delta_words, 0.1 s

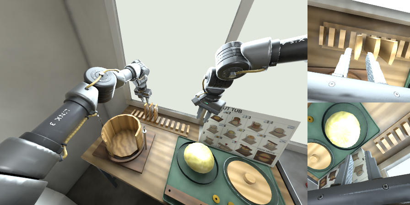R 234 368 344, 0 100 -1, -65 1 76, 25. L -64 470 613, 11 97 22, 91 0 -42, 30. Base. Camera 682, 0 62 79, 100 0 0

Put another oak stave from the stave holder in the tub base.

R left 1 near 1 L right 4 down 1 away 8 ccw 2 B500500500
